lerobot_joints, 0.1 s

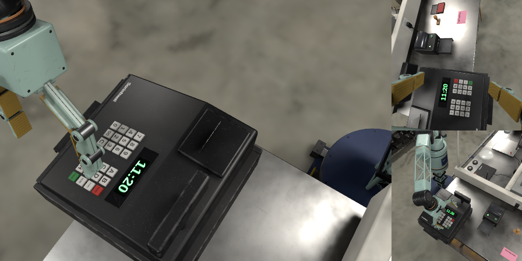R joints 53 55 51 23 80 -54, 734 -720 331, 27 28 -92, -3 -95 -30, 176. Torso joints 205. Camera 863 -373 1017, -38 -21 -90, -52 86 1
{"j1.pos": 53.1, "j2.pos": 54.5, "j3.pos": 50.8, "j4.pos": 23.1, "j5.pos": 79.6, "j6.pos": -54.4, "grip.pos": 100, "t1.pos": 205.0}

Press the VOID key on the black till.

{"done": true}
